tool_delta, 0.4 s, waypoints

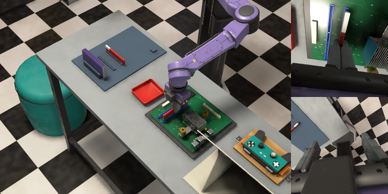R -257 992 1627, 0 100 0, -27 0 96, 94. L 119 1262 1007, 0 100 0, 65 0 -76, 6. Base. Camera 1325, 0 76 64, 100 0 0

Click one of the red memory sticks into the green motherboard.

R500500500 L500500513500500500494 B500500500
